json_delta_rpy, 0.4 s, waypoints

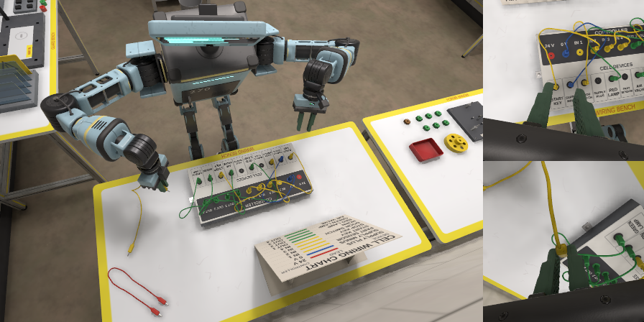R 523 -284 198, 19 9 -98, -84 53 -12, 12. L 474 266 282, 40 -15 -90, -35 -94 0, 28. Base. Camera 912 -181 1056, -42 20 -88, 31 95 7

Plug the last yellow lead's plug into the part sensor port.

{"right": {"position": {"x": -17.8, "y": 39.2, "z": 1.2}, "rotation": {"roll": -7.3, "pitch": 6.3, "yaw": 25.5}, "grip": 0.00}, "left": {"position": {"x": 0.0, "y": 0.0, "z": -0.1}}}
